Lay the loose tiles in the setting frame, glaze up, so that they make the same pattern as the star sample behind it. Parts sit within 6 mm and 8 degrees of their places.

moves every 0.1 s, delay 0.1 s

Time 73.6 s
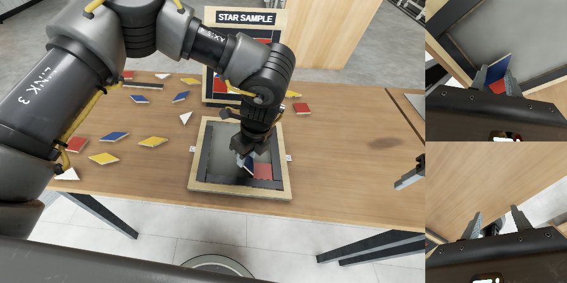C552 R623611297499600500586501448062e656531248 L526621327499600500578501563037e471526331 E508552

L500506500500501500500
hold
hold
hold
hold
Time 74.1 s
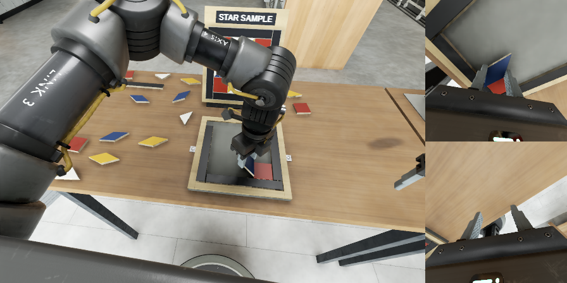C552 R623611297499600500586500448062e656531248 L526622327499600500579500562037e471527330 E508552

hold
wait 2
L499505500
L499507501
L499509501
L499510501500499499500
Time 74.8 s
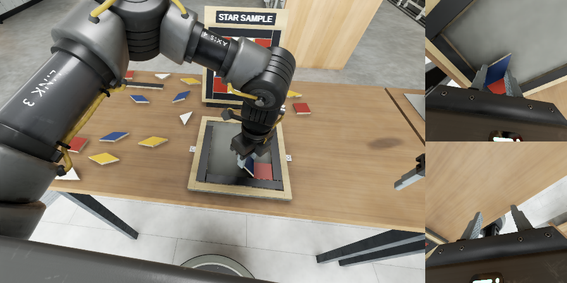C552 R624611297499600500586500448062e656531248 L526622327499600500579500562037e471527331 E508552

L499511500
L499510500
L500509500
L500508500
hold
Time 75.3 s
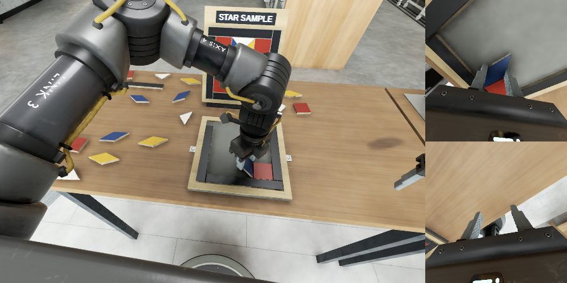C552 R624611297499600500586500448062e656531248 L526625327500600500578500562037e471530331 E508552

hold
hold
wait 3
L501504500
hold
L500504500500500500514
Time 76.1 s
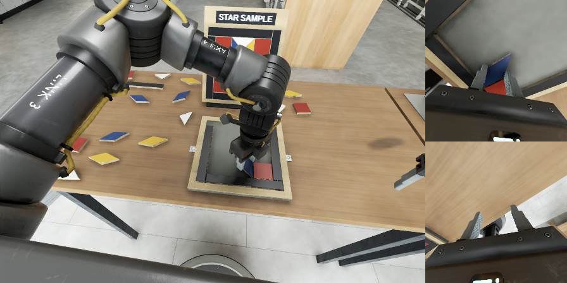C552 R624611297499600500586500448062e656531248 L526626327500600500578500562037e471530331 E508552

L500504500500500500508
hold
hold
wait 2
L499502500
L499500500
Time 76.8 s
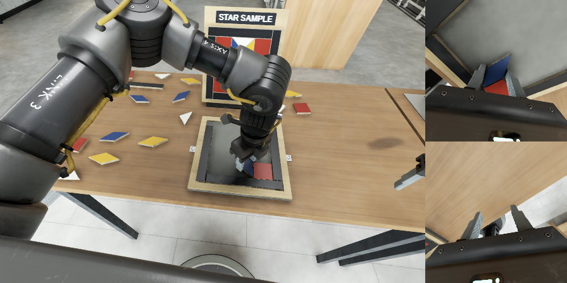C552 R624611297499600500586500448062e656531248 L526626327500600500578500562045e471530331 E508552

L500496500
L500492499
L498488500
L496487501500498500504
L489487504500496500500
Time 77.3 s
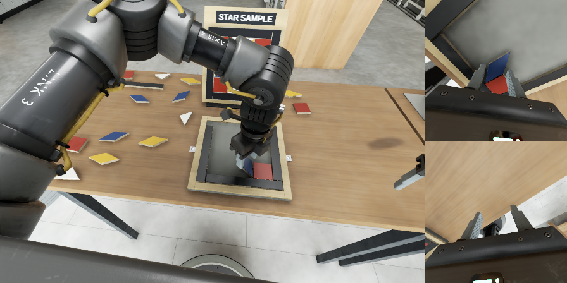C552 R623611297499600500586500448062e656531248 L525620328500600500578500563047e469526331 E508552

L481489507500493500500
L470494510500491500500
L461498512500489500500e462493509
L453501514500489500500
L450502515500488500503
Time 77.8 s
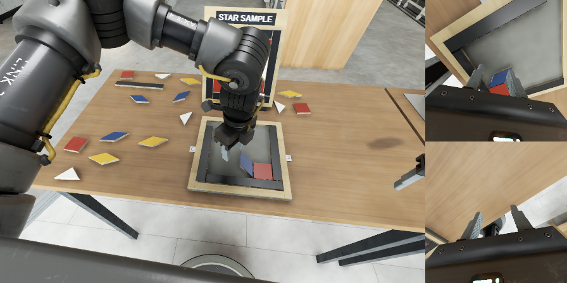C552 R624612297499600500586500448062e656531248 L511616332500600501567499574049e454522334 E508552

L448504515499488500500
L449504516499488500504
L449504516500489501500e452498500
L449504517500489501500
L449503516500489500500
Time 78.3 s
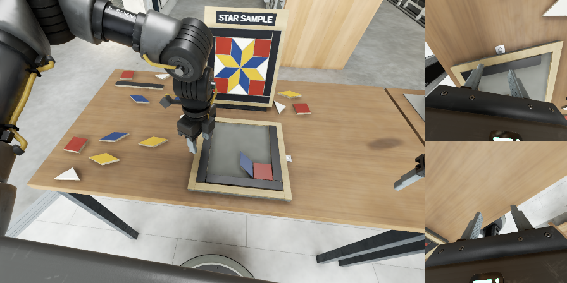C552 R624612297499600500586500448062e656531248 L486615340500600500552500585053e430522336 E508552

L448504515500488500500
L448505515500488500500e453501491
L448507515500488501500
L452508515500489500500
L456511514500489500500
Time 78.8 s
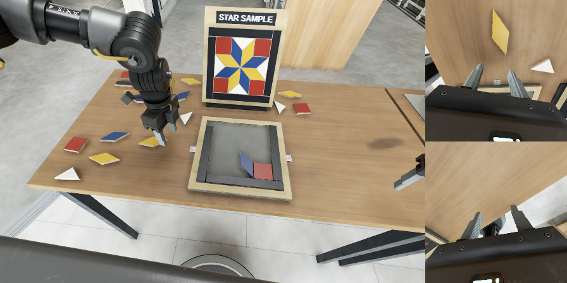C552 R624611297499600500586500448062e656531248 L461616347500600500534500594053e407524331 E508552

L464514512500490500500
L472516508500491501500
L484515505500494501500
L492513502500496500500
L498510501
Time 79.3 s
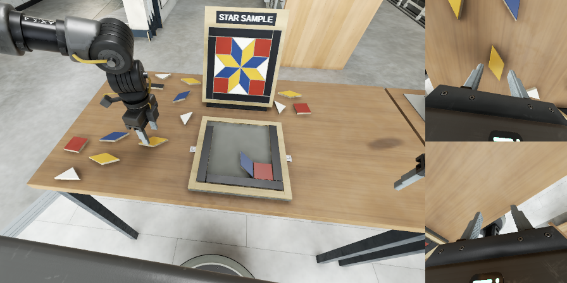C552 R624611297499600500586500448062e656531248 L449621351500600500522500598053e398528329 E508552

hold
hold
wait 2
L500505500
L499507500e503498501
L499512501
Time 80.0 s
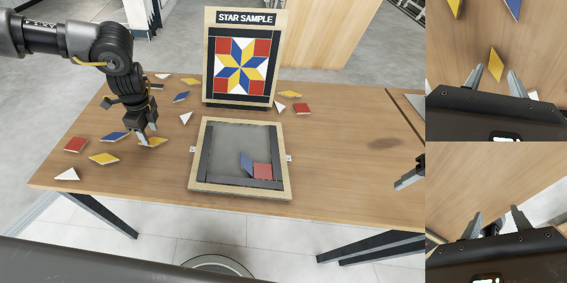C552 R624612297499600500586500448062e656531248 L449622351500600500521500598053e398529329 E508552

L499515501
L499518500500500501500
L499517500
L500514500
L500510500
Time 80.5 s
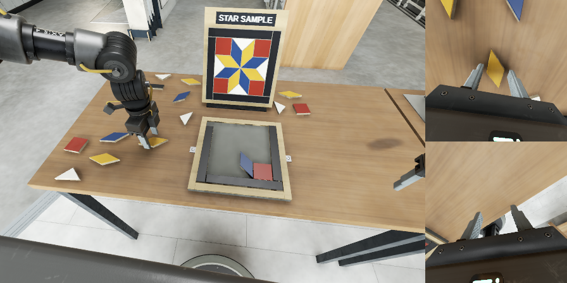C552 R624612297499600500586500448062e656531248 L449628352499600500521500598053e399533330 E508552

L500506500
hold
L500504500500500500496
hold
hold
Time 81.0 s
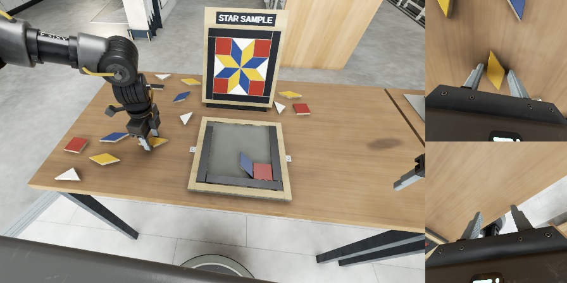C552 R624612297499600500586500448062e656531248 L449629352499600500521500598049e399533331 E508552

L500504500500500500496
hold
L500504500500500500496
hold
L500503499500500499496
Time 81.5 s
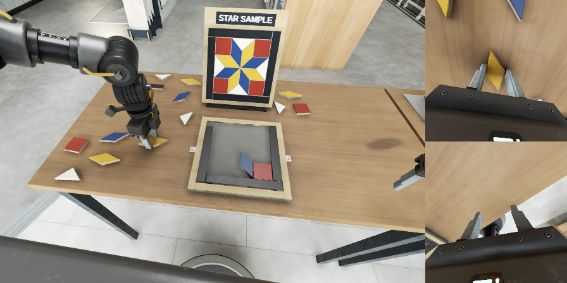C552 R624612297499600500586500448062e656531248 L449629352499600500521500598041e399533331 E508552

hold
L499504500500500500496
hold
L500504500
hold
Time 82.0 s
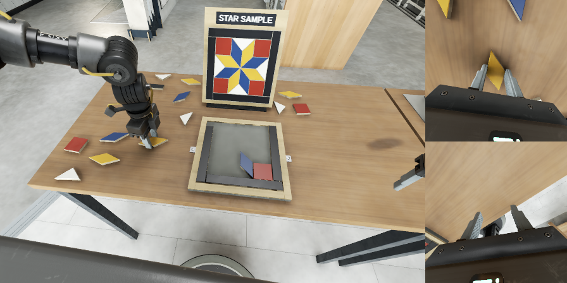C552 R624612297499600500586500448062e656531248 L449629352499600500521500598037e399533331 E508552

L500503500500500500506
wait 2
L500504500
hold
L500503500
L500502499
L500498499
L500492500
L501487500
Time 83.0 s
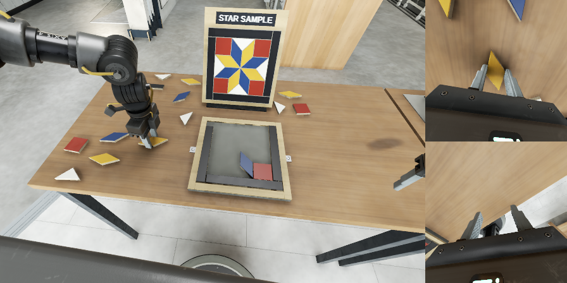C552 R624612297499600500586500448062e656531248 L449628351499600500521500598037e399532330 E508552

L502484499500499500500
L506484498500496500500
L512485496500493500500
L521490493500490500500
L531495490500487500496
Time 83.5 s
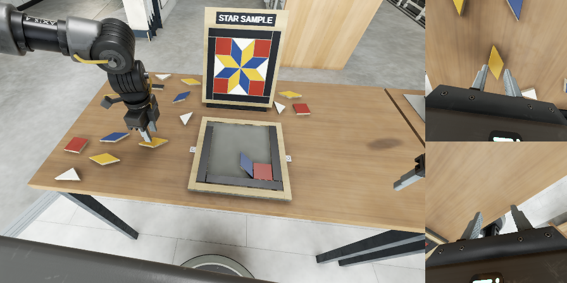C552 R624612297499600500586500448062e656531248 L452619351500600500515500599033e401527330 E508552

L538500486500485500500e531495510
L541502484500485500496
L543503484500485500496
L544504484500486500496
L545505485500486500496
